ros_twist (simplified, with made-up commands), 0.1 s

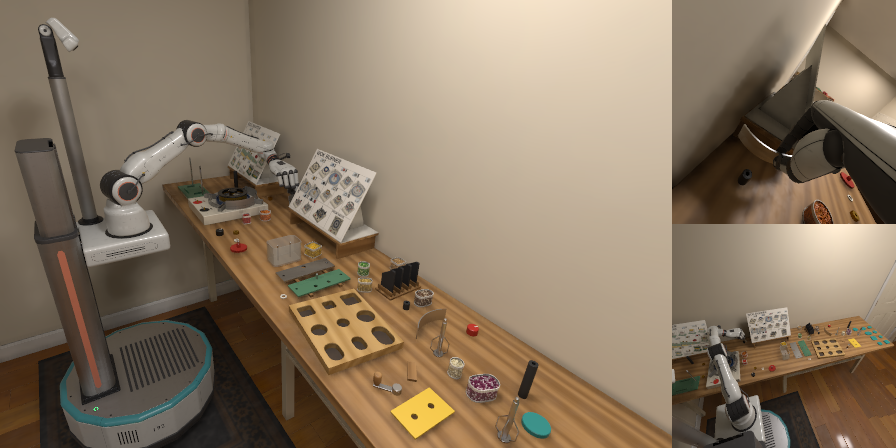R 789 -49 105, 7 -38 -92, 4 -92 39, 0, tips 22 57 176, 25 75 178, 9 64 89, -14 61 80, -31 60 72. Base. Camera -75 -1578 748, 54 73 -41, 82 -58 5

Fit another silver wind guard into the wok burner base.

twist: {linear: {x: -0.076, y: 0.045, z: 0.088}, angular: {x: 0.05, y: -0.04, z: -0.09}}
gripper: {position: 0.000}
thumb: {thumb_x: 0.000, thumb_y: 0.000, thumb_z: 0.000}
index: {index_x: 0.000, index_y: 0.000, index_z: 0.000}
middle: {middle_x: 0.000, middle_y: 0.000, middle_z: 0.000}
ring: {ring_x: 0.000, ring_y: 0.000, ring_z: 0.000}
little: {little_x: 0.000, little_y: 0.000, little_z: 0.000}
cmd_vel: {linear: {x: 0.000, y: 0.000}, angular: {z: 0.00}}
